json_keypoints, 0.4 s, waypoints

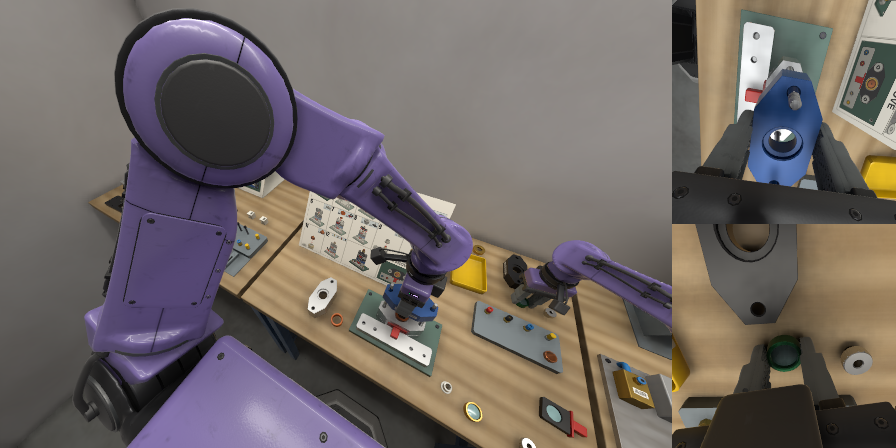R 634 -303 18, 0 0 -100, 18 -98 0, 32. L 393 5 160, 0 0 -100, 100 1 0, 56. Base. Camera 120 39 651, 59 33 -73, 49 -87 0
{"right": {"points": [634.2, -302.9, 137.7, 629.2, -277.2, 17.7, 638.7, -328.5, 17.6]}, "left": {"points": [393.5, 4.6, 279.9, 431.1, 5.2, 159.8, 355.3, 4.8, 160.0]}, "base": [0.0, 0.0, 0.000]}

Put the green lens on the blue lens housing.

{"right": {"points": [634.0, -303.1, 137.9, 630.2, -283.0, 17.9, 637.6, -323.1, 17.9]}, "left": {"points": [392.7, 5.5, 219.9, 424.7, 5.9, 99.9, 360.6, 5.5, 99.9]}, "base": [0.1, 0.0, 0.000]}
